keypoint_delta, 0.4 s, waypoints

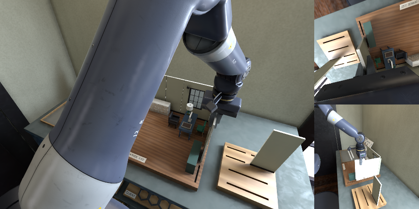R 206 435 408, 0 100 1, -91 -1 41, 5. Base. Camera 660, 1 65 76, 100 -1 0

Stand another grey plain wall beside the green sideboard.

R500507500497500499506501495 B500500500
